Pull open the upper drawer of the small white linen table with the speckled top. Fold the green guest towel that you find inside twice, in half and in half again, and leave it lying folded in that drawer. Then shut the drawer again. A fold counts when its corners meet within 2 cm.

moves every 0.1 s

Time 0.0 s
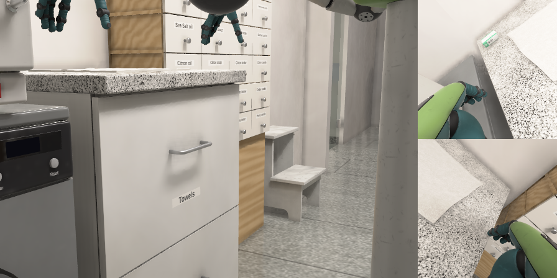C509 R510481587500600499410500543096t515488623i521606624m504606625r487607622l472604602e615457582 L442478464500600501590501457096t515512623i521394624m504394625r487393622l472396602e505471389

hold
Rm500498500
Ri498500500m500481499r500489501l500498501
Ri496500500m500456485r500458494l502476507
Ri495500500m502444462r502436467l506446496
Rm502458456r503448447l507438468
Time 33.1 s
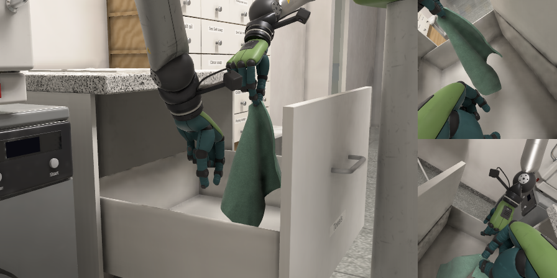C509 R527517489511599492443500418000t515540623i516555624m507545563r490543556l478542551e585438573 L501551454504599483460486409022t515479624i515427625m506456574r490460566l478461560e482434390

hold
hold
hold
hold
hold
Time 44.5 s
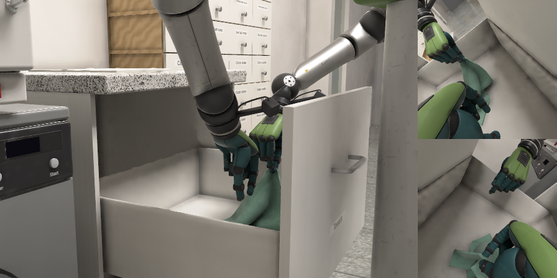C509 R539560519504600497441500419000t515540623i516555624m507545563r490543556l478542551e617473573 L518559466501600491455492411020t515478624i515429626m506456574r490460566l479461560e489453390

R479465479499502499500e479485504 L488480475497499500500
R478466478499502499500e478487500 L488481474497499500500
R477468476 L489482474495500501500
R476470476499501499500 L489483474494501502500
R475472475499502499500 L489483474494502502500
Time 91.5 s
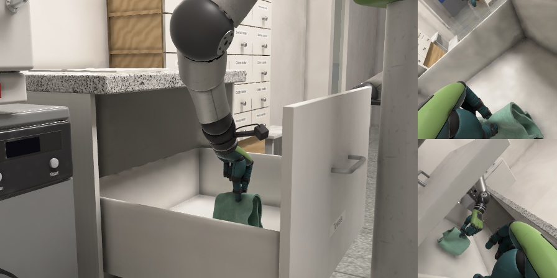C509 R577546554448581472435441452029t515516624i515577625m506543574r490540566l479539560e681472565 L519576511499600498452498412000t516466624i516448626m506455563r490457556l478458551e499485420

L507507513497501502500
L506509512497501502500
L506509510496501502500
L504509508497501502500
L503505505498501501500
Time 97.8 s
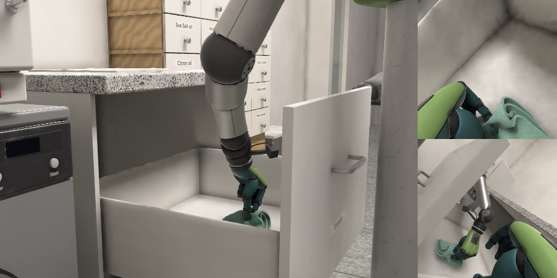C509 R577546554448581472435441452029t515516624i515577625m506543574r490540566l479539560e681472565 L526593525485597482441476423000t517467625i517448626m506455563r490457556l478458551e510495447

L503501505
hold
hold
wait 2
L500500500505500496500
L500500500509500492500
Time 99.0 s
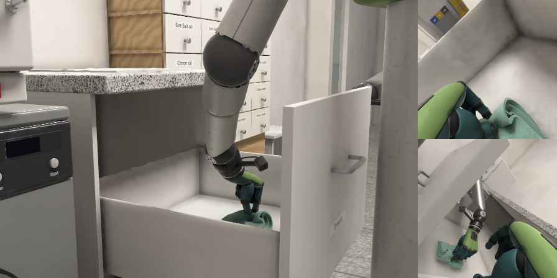C509 R577546554448581472435441452029t515516624i515577625m506543574r490540566l479539560e681472565 L527594527505600506439508421000t516465624i516447626m506455563r490457556l478458551e511496441

L500500500508500494500
hold
L500501500502500499500
hold
hold
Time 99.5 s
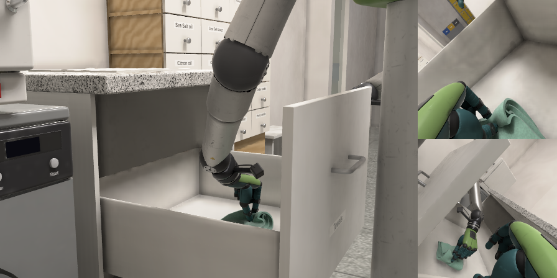C509 R577546554448581472435441452029t515516624i515577625m506543574r490540566l479539560e681472565 L527594527511598514440518422000t516465624i516447626m506455563r490457556l478458551e515498440

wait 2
Lt504461480i509541474
Lt502473488i505528485m500500502r500501502l500501501
Lt500498498i501500498m500501507r500502505l501502505
Lt499516500i499479499m500501507r500504507
Lt498519500i498476499m500500506r500502507
Lt499521500i498476498m500499504l500500502
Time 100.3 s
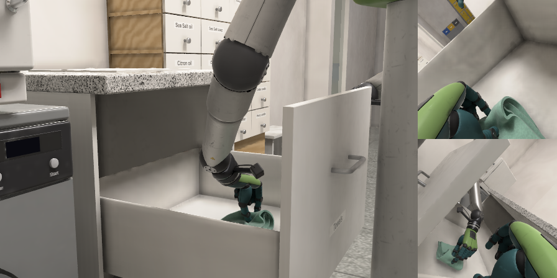C509 R577546554448581472435441452029t515516624i515577625m506543574r490540566l479539560e681472565 L527594527511598514440518422010t516471624i516436625m506456570r490460562l479460555e515498440

L500500500t499515500i499491500m500500502r500499503l500500502
Lt500511500i500499500m500501503r500500502
Li500503501m500501502l500500502
Lt500504500
Lt500501500
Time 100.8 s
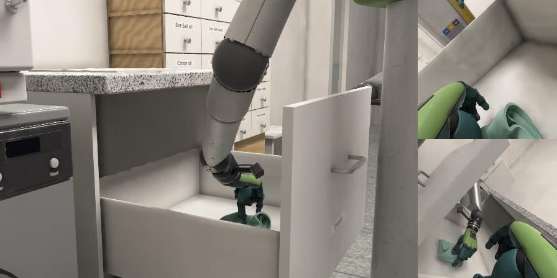C509 R577546554448581472435441452029t515516624i515577625m506543574r490540566l479539560e681472565 L527594527511598514440518422033t515488624i515423625m506457574r490460566l479460559e515498440

Lt500499500l501501501
Lt500498501
Lt500498501
L500498500t500497501
L500488499t500497500
L500478497499500500500t500496500
L498476492497501504500
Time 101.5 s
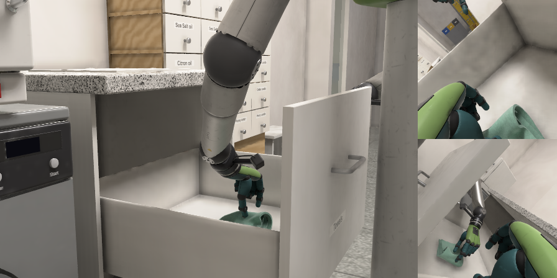C509 R577546554448581472435441452029t515516624i515577625m506543574r490540566l479539560e681472565 L527587526509599513440516422029t515484625i515423625m506457574r490460566l479461559e511496436

L498478486495501508500
L498483479493501511500
L498489476491501513500
L496494475491501514500
L496498474491501515500
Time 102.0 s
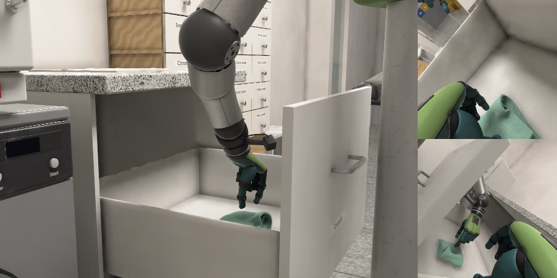C509 R577546554448581472435441452029t515516624i515577625m506543574r490540566l479539560e681472565 L525581513486599498437490423028t515483625i515423625m506457574r490460566l479461559e502489426

L496503471491501515500
L496508471492502515500
L497513471492503515500
L498516474493503513500
L498516478495502511500
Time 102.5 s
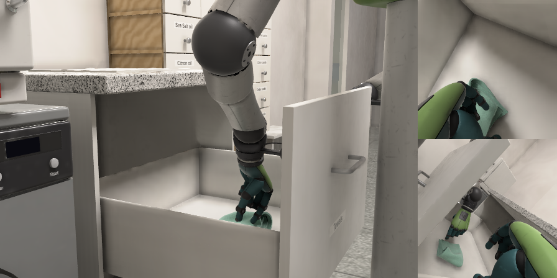C509 R577546554448581472435441452029t515516624i515577625m506543574r490540566l479539560e681472565 L522586497460591486441463429028t515483625i515423625m506457574r490460566l479461559e507490419

L499512484496502508500
L500506492
L500502497
L500501499500500501500
hold
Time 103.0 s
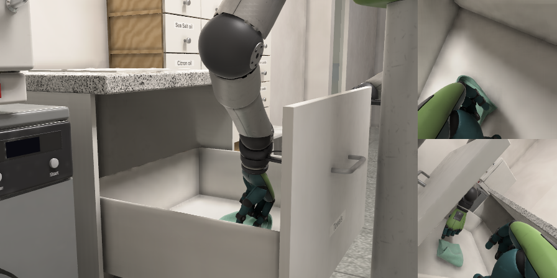C509 R577546554448581472435441452029t515516624i515577625m506543574r490540566l479539560e681472565 L522589494455588484442458430028t515483625i515423625m506457574r490460566l479461559e510491417

hold
L504497507503499496500
L509494515506499492500
L511494519508499490500
L513497520509498489500
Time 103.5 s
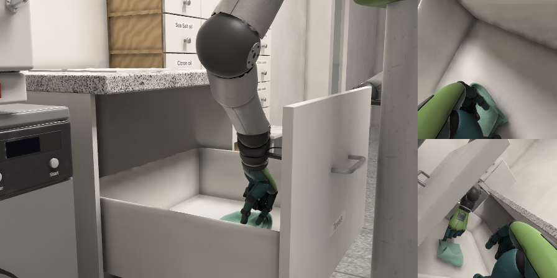C509 R577546554448581472435441452029t515516624i515577625m506543574r490540566l479539560e681472565 L526587501466594492439471426028t515483625i515423625m506457574r490460566l479461559e509491418

L513501519509498489500
L512503518508498490500
L508503515507499492500
L506503510505499494500
L503502505
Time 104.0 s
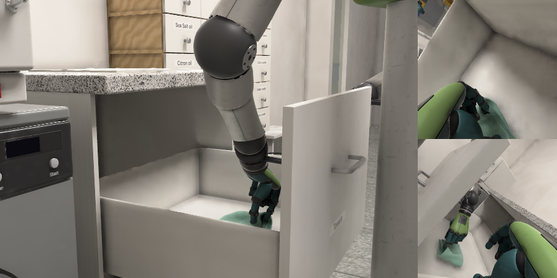C509 R577546554448581472435441452029t515516624i515577625m506543574r490540566l479539560e681472565 L531589509480598502438489422028t515483625i515423625m506457574r490460566l479461559e508492422

L501501502501500499500
hold
hold
L500501500
L499505500500499499500
L498510500501498499500
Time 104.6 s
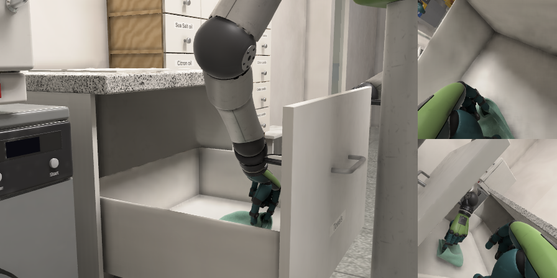C509 R577546554448581472435441452029t515516624i515577625m506543574r490540566l479539560e681472565 L531590509481598503439491422028t515483625i515423625m506457574r490460566l479461559e508492423

L498513500501498500500
L498513500501498500500
L497511500500498500500
L498507500500498500500
hold
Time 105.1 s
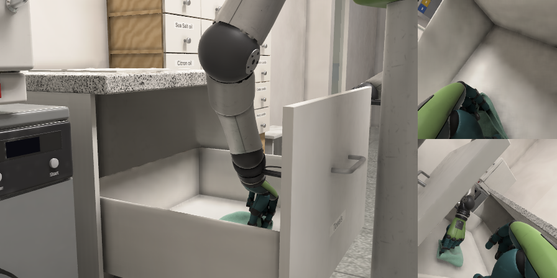C509 R577546554448581472435441452029t515516624i515577625m506543574r490540566l479539560e681472565 L530595509481598503441492419028t515483625i515423625m506457574r490460566l479461559e510493425

hold
hold
L500501500
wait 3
L499501499t500507500i500494500
L498501498t500512500i500489500
L498500498t500513499i500488499
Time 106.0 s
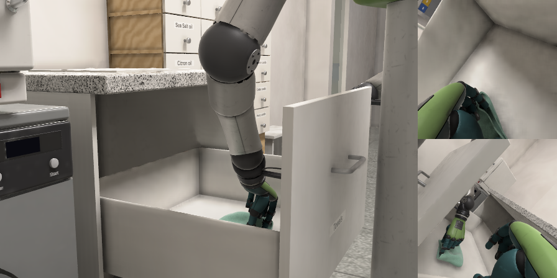C509 R577546554448581472435441452029t515516624i515577625m506543574r490540566l479539560e681472565 L530596509481598504442492419038t515490625i515417626m506457574r490460566l479461559e509493425

L498500498t500511499i500490499
L498501497
L498501497
L498500498t500494501i500506501
L499500499t501484500i501517500m500500498r500499498l500500498
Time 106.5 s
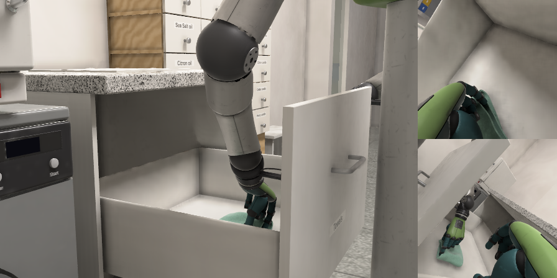C509 R577546554448581472435441452029t515516624i515577625m506543574r490540566l479539560e681472565 L529596508481598504442492419046t515495624i515412625m506457574r490460566l479461559e509493425

Lt501474498i502527498m500500497r500500497
Lt501472496i502527496m500500497l501500497
Lt501482497i501517497m500500497r500500497
Lt500492499i500506499m500500497r500500497l501499498
Lt500499501i500500501m500500497r500500497l500500498
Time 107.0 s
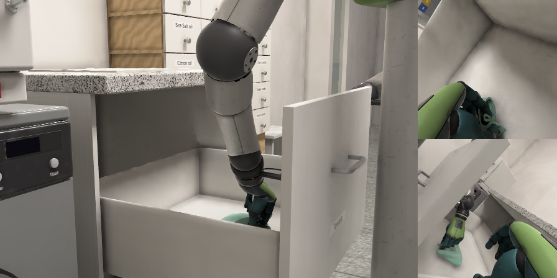C509 R577546554448581472435441452029t515516624i515577625m506543574r490540566l479539560e681472565 L529596508481598504442492419006t516469622i516439623m507457569r490460562l479460556e508493425

Lt500501501i500499501m500500497r500500497l500500498
Lt500502501i499499501m500500497l500500498
Li499499501m500499498r500499499l500499499
Lt500502501m500499500r500498500
Li500499501m500500502l500500501
Lt499504501m500500503r500500502l500500502
Li504490501
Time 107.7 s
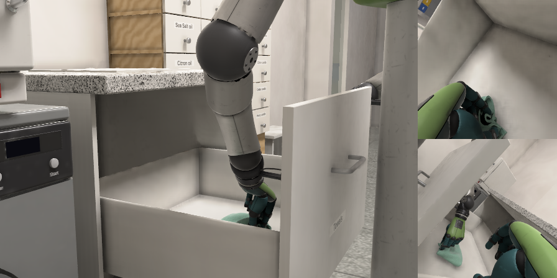C509 R577546554448581472435441452029t515516624i515577625m506543574r490540566l479539560e681472565 L529596508481598504442492419012t515472624i516435625m507456568r490459560l479460554e509493425

hold
Li505491500
hold
hold
hold
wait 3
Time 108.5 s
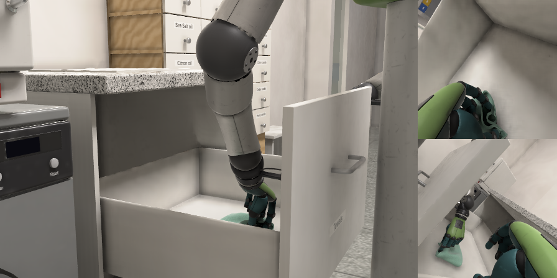C509 R577546554448581472435441452029t515516624i515577625m506543574r490540566l479539560e681472565 L529596508481598504442492419019t515475624i521425625m507456569r491459561l478460555e509493424

L500499500503500495500
L501498500506501491500
L502498502506501491500
L500499500504500494500
L500500499503499495500
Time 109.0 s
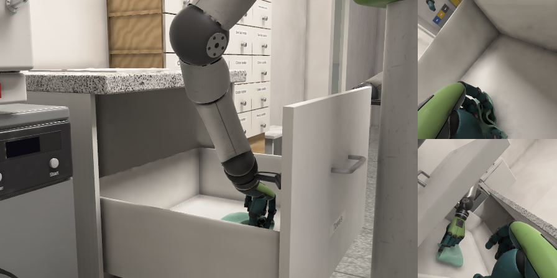C509 R577546554448581472435441452029t515516624i515577625m506543574r490540566l479539560e681472565 L530595509492599511441504420020t514475624i521425625m507456569r491459561l478460555e496486433

L502500499502499495500e473477549
L495499498502500496500e480478547
L493499495503501494500e488483538
L494499496505501492500e496492522
L499499497503501493500e500498509
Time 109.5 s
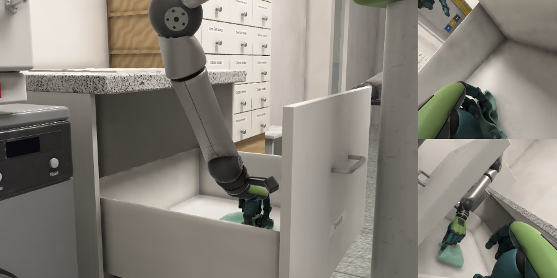C509 R577546554448581472435441452029t515516624i515577625m506543574r490540566l479539560e681472565 L528595508503598519443517420020t514475624i521425625m507456569r491459561l478460555e487476454

Le501500503
hold
hold
L501492501503500500500
L500484502507499500500e495498478
